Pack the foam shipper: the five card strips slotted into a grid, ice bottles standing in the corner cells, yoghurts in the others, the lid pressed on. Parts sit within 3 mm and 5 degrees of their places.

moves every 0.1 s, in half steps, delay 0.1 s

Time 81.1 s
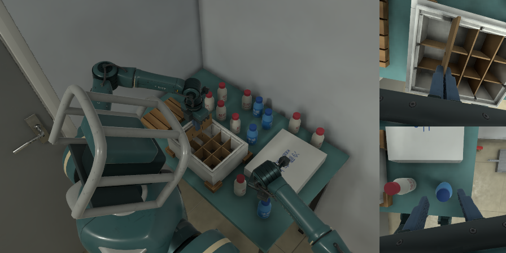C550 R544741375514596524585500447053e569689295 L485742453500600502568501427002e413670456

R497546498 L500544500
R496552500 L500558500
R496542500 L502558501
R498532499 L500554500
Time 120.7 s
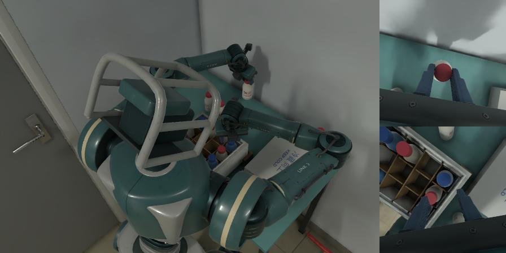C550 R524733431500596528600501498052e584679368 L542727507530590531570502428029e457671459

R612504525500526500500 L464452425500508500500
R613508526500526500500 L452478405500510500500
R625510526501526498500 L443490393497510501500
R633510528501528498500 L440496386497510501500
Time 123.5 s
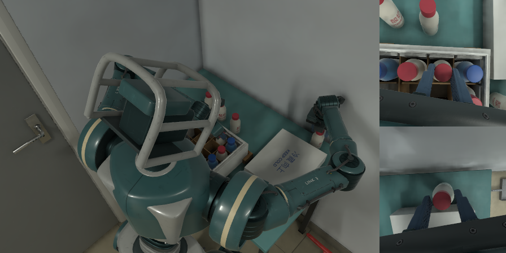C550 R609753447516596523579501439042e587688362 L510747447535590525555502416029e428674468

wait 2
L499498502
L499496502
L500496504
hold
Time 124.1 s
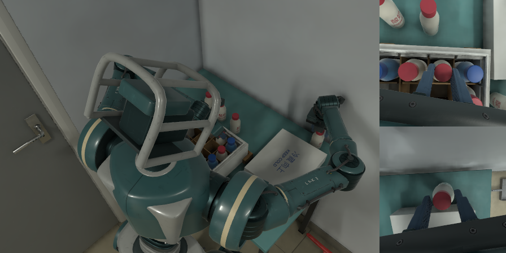C550 R609753447516596523579501439042e587688362 L510747447535590525555502416029e428673468

L499502502
L497504501
hold
hold
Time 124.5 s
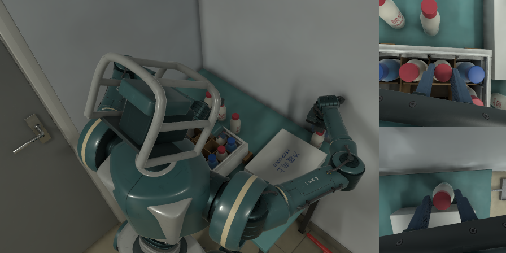C550 R609753447516596523579501439042e587688362 L509747448536590525555502416029e428674468

hold
R500500500500500500460 L500502500500500500515
R500500500500500500460 L500502500500500500513
R500500500500500500461
hold
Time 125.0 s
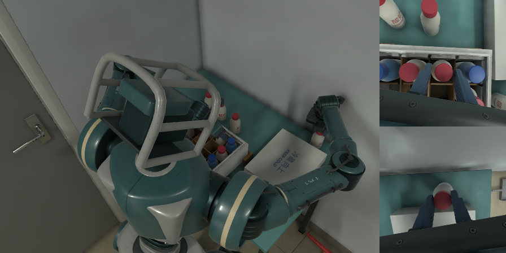C550 R609753447516596523579501439030e587688362 L509748448536590525555502416042e427674468

hold
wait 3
R501470498 L497472501
R501436498 L494444506
R502400501 L499426531498496503500
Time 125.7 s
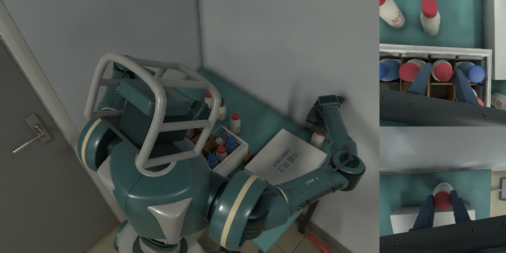C550 R609750446516596523579501439029e588685361 L509744448536590525554502416042e426671468

R498384503 L505432560494490506510
R482376504500498500500 L511458595493482508500e495472497
R457386499500494500500 L511492616492480510500e505490498
R421420490500484500500 L510506627491478511500
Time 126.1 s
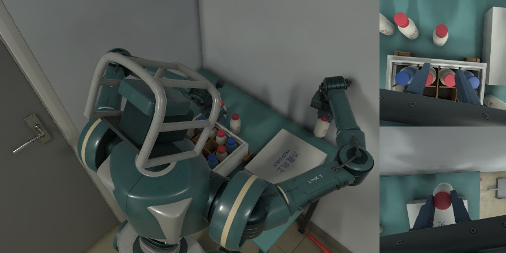C550 R607726447516596523580501440029e589674360 L510733462529592524562501421052e424665467

R393458482498474499500 L505506626490478510500
R376486479498468499500 L506508618492480510500
R371498481499468502500 L508514601493482508500
R368504479499470502500 L508526564497488505500
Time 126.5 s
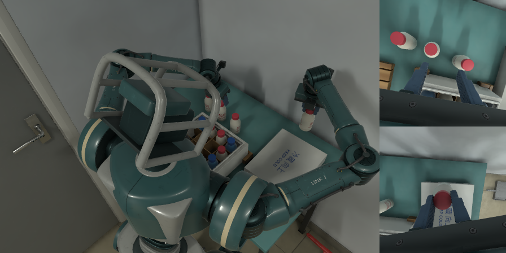C550 R588718444514596525588500453029e590672357 L512734485520596522571501430052e428667467

R365502475499470502500 L502534529
R362502476499468502500e492492518 L499526506
R365504480499468502500
R365504480499470502500
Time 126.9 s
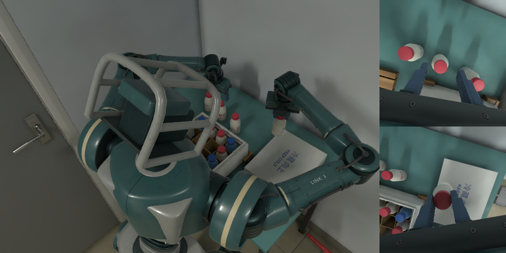C550 R560718440507596527596500473029e590672358 L513740493516596521575502434052e433671467

R367502476499470502500
R368500475500470500500
R367498476500470500500
R365498480499470502500
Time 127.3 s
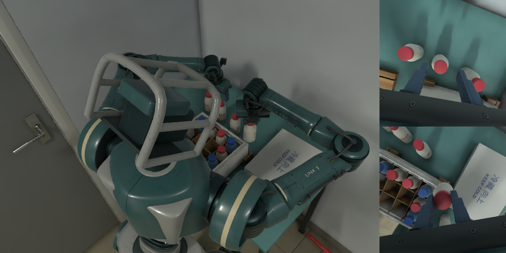C550 R529719434501596528600500497029e583671371 L513740493516596521575502434052e432671467

R365498480499470502500
R369500480500470500500
R378504480502470501500
R409520484501478503500
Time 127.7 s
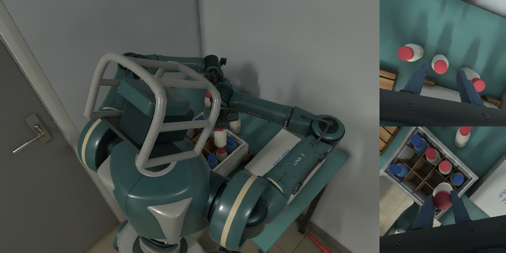C550 R505718431495596527599500516029e574670383 L513740493516596521575502434052e432671467

R438538488499486502500
R469548494
R488546498500498500500
R498528499
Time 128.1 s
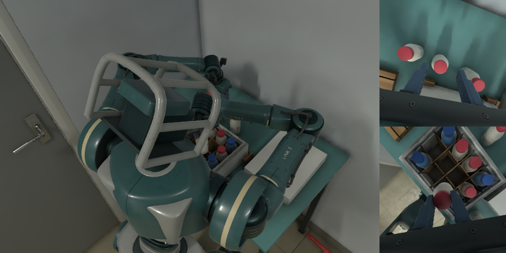C550 R490725429492596526596501527029e565674390 L513740493517596521575502434052e432671467

hold
hold
hold
R501518503 L500522500500500500490
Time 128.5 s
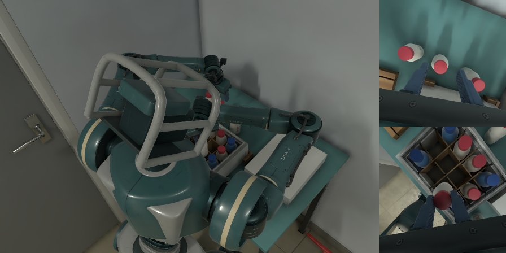C550 R490729429492596526596501527029e565676390 L513740493517596521575502434052e432671467

R499538506 L498542499
R500558504 L498550499
R499566502 L497540501
R500562500 L498534499
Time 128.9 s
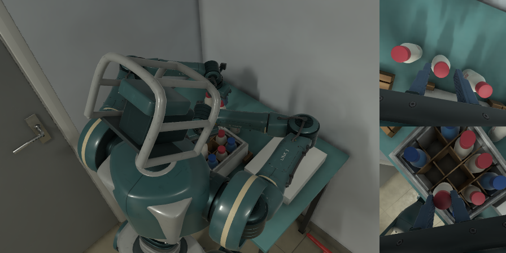C550 R490739429492596526596501527029e565681390 L513749493516596521575502434042e433675467

R499552502 L499530502
R501538503 L500518500
R500524500
R501512498
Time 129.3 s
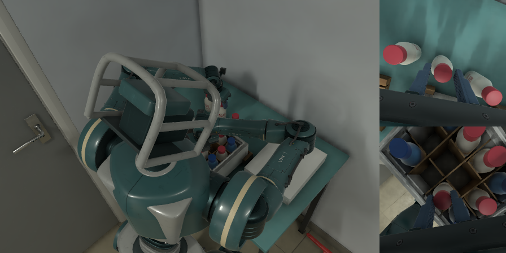C550 R490748430492596526596501527029e564686390 L512753493517596521575502434042e434677467

L500500500
hold
R500498500
R500498500500500500514 L500500500500500500460
R500498500500500500513 L500500500500500500460
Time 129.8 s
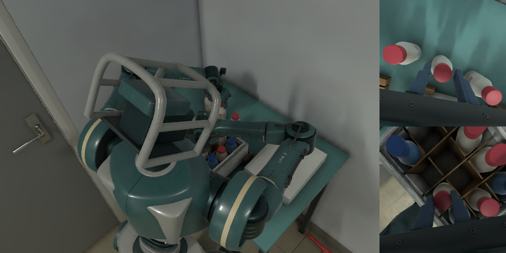C550 R490749430492596526596501527030e564686390 L512753493517596521575502434040e434677467

R500500500 L500500500500500500464
hold
hold
hold
R498476499 L498470499
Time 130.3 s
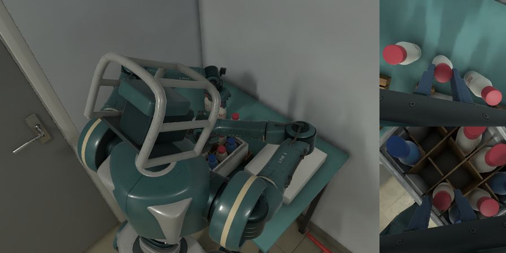C550 R490749430492596526596501527042e564686390 L512753493517596521575502434029e434677467

R499452497 L498438499
R505434491500508500500 L500402500
R516438484497520501510 L499384497
R529456477496538503500 L494374485e481436497
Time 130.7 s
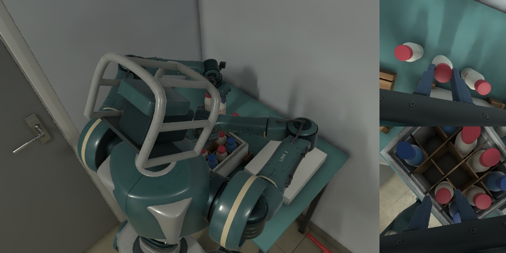C550 R490739428493596527597501523043e566680390 L512738493517596521575502434029e431669467

R537478470495556504500 L486380463500502500500e472432493
R544494463494566503500 L468416430500506500500
R545500456494568503500 L452452400500510500500
R548500456494566503500 L442482383499512502500
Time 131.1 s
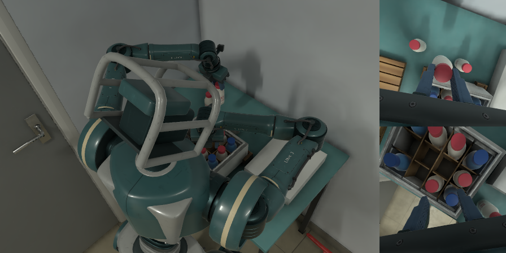C550 R497734423499597525599504489052e569679387 L509718485517596521574502432029e425659466

R549500456493566505500 L440494377497512501500
R549502456493568505500 L442502378497512501500
R547504457494568503500 L446508388499512502500e462492495
R545504456494568503500 L457524412499508502500e481496497
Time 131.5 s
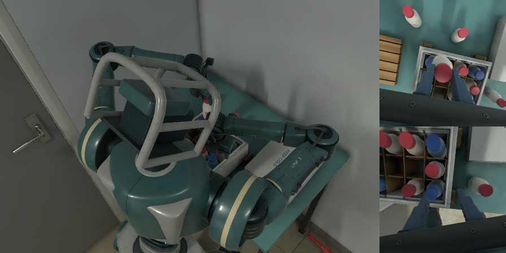C550 R509735412507598518579505439052e577681379 L495716458519596520567502426029e411656465

R545504456493566505500 L472542439498506499500
R547504457493566505500 L488554468
R546504459494566503500 L496554486
R541508459494566503500 L499534497499500502500
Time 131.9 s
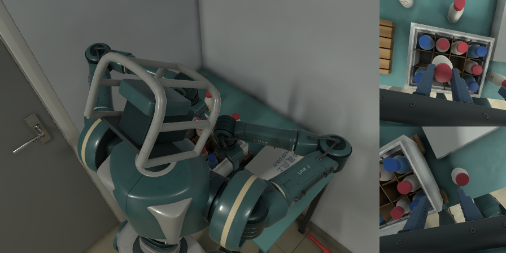C550 R517735404510599510548504412052e582683372 L490723448520596519564502423029e410658465

R536514465494562503500
R524524477495538502500
R513532489 L500500500
R505524496500502500500
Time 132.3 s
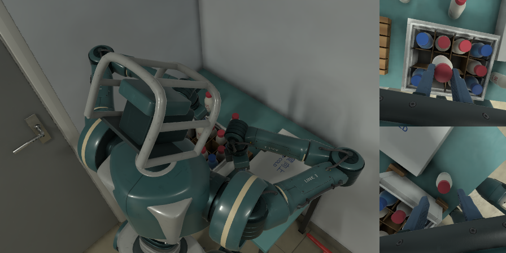C550 R525738397511599502509501400052e587685363 L490728447519596518564502423029e411660466

hold
hold
hold
R499522502500500500490 L501520503
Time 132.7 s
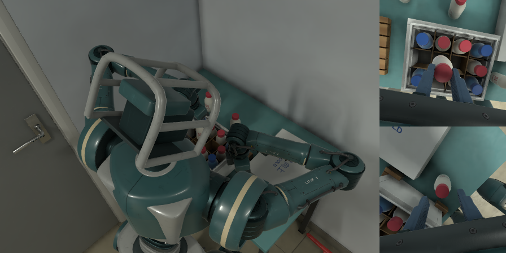C550 R525741396510599502508501400052e587687362 L490728448519596518564502423029e412660466

R499542502 L501542503
R500548500 L501560503
R500540500 L499566502
R499532502 L500564500e513528505
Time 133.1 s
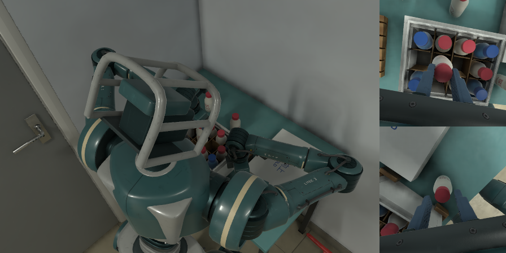C550 R525748397511599502508501400042e586691361 L490735448519596518564502423029e413664467

R497524501 L500554500
R497512501 L502538501
R498506499 L502526501
L502512501
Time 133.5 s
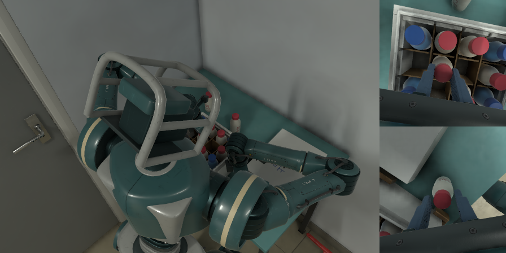C550 R525753397511599502508501400042e586693361 L491747448519596518564502423029e415671468

hold
hold
L498498499
L498496499
L497496496
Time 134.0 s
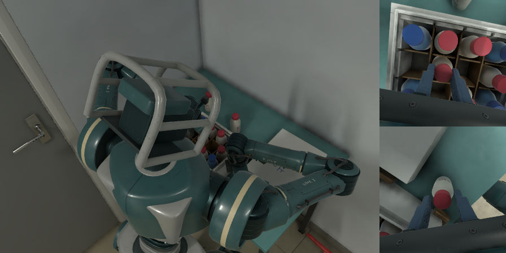C550 R525753397510599502508501400042e586693361 L490748448519596518564502423029e415671468

L497498496
L497500498
L497502498
L498502499
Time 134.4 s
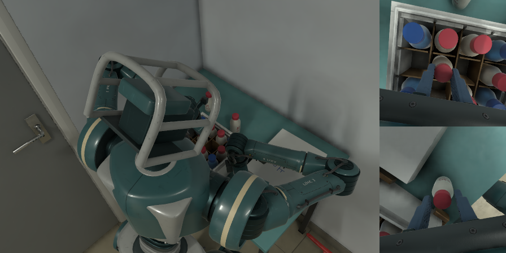C550 R525753397510599502508501400042e586693361 L490748448519596518564502423029e415671468

hold
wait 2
R500500500500500500460 L500500500500500500514
R500500500500500500460 L500500500500500500513
R500500500500500500460
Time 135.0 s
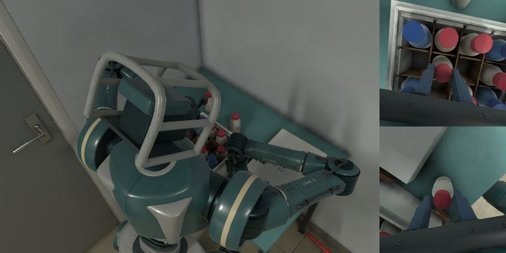C550 R525753397510599502508501400037e586693361 L490748447519596518564502423034e415671468

R500500500500500500468
hold
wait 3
R499472502 L500472500
R498438503 L500442504
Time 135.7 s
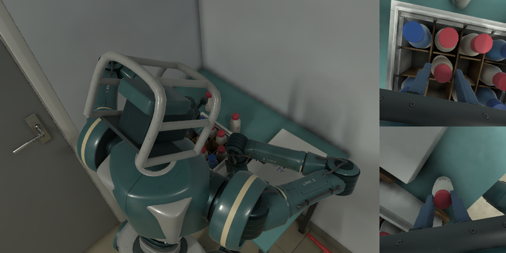C550 R525753397511599502508501400029e586693361 L490748447519596518564502423042e415671468

R499404506 L503426531500496500500
R501386507 L508430564500490500510
R497380514e499426522 L516454603500486500500
R488390521498494499500e491410529 L521482626500484500500e501492498
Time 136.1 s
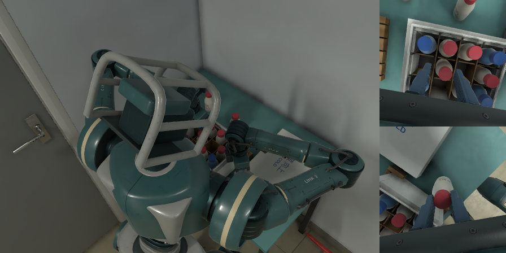C550 R525736398510599502508501400029e587684363 L491735454519596519566502425045e411664467

R483422530498470499500e483430531 L521500635500482500500
R480456537500446500500e482464529 L521502631501482498500
R476482544500432500500e480490532 L520508628502482501500
R470488554502428501500 L521508631502482501500
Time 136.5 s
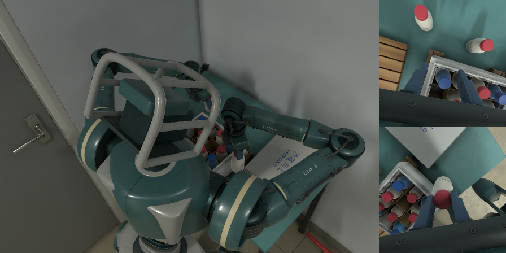C550 R522719403510599503527500404029e584671370 L495733480517596520575501434052e413664467

R465492558502428501500 L518510620503484499500
R461498558500428500500 L513516604501486498500
R460500560500428500500 L511526568501490498500
R460500560500430500500 L507536533
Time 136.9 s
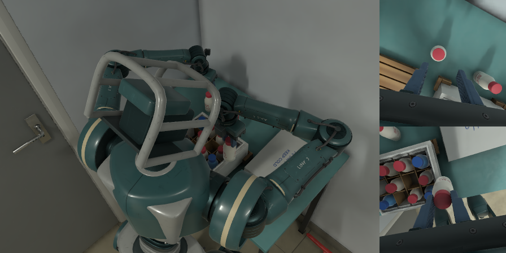C550 R513717417507599508576500435029e576671380 L499735507514596522583501444052e424669468

R462500561502428501500 L503528511
R462502561502428501500 L501512503502500501500
R463502559500428500500
R464504556500432500500
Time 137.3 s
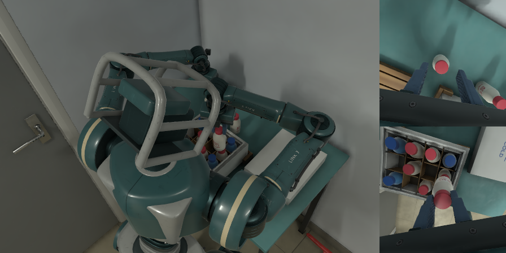C550 R506718428502599510597501474029e570672386 L500740509514596523583501445052e425671468

R472520546502446501500
R483540531503462499500
R494550515501480498500
R500546504500494500500
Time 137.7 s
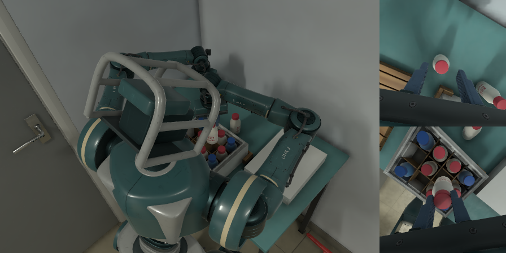C550 R500723438498599510599500515029e563676392 L500740509513596523583502445052e425671468

R501530498
hold
hold
hold
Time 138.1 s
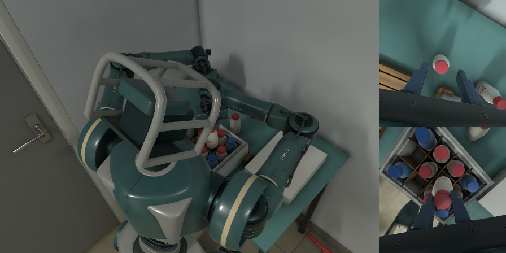C550 R500729438498599510599501516029e564678391 L500740509513596523583502445052e425671468

R499518502 L502522501500500500490
R497540501 L503542504
R497560501 L501548503
R497566501 L501538503
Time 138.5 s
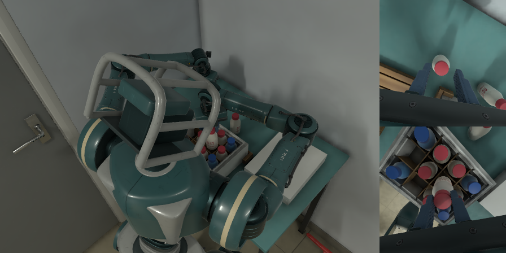C550 R500734438498599510599501516029e563682391 L500745510513596523583502445042e427674468

R497560496 L502532501
R498548495 L502528501
R500536496 L500518500
R501528498
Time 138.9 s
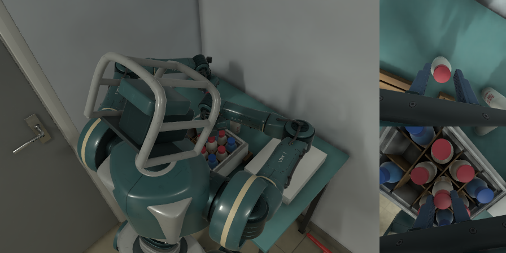C550 R499746438498599510599501516029e563687391 L500752510513596523583502445042e428677468

R500514500
R500504500
hold
hold
R500498500
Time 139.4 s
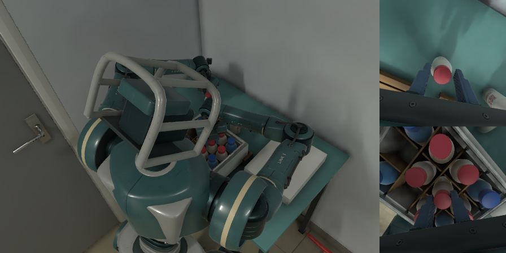C550 R500749438498599510599501516029e563688391 L500752510513596523583502445042e428677468

R501496503
hold
R501500503
R501504503
hold
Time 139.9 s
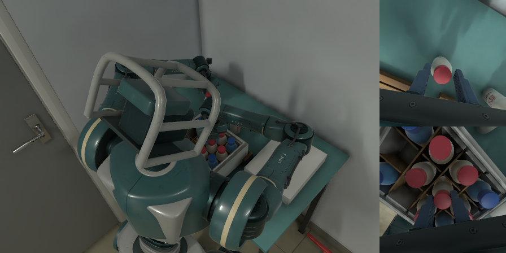C550 R500748438498599510599501516029e563688391 L500752510513596523583502445042e428677468

R500502500
hold
hold
R502502501500500500515 L500500500500500500460
R502502501500500500513 L500500500500500500460
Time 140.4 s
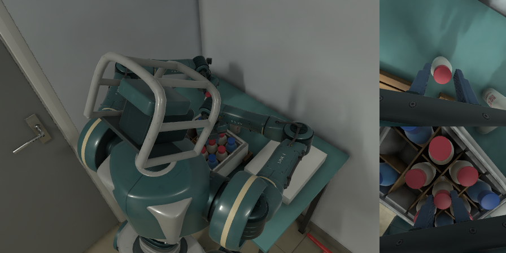C550 R500749438498599510599501516029e562688391 L500752510513596523583502445042e428677468

L500500500500500500462
hold
hold
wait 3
R500474500 L503472499
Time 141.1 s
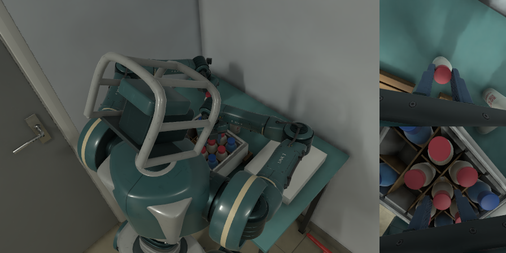C550 R500749438498599510599501516042e562688391 L500752510513596523583502445029e428677468

R503446502 L503442499
R517426523504504500500 L501410498
R534428546506508501510 L497396498
R553454573511514501500 L495386493
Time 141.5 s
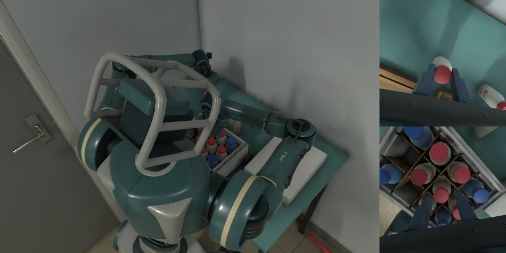C550 R502738441498599512599501514042e564681391 L500739509514596523583502445029e425670468

R567486590513516501500 L489390483
R577504600513518501500 L480414450500504500500e458450493
R577508600513518501500 L471444416500508500500e441458490
R570510589513518501500 L461474394500508500500
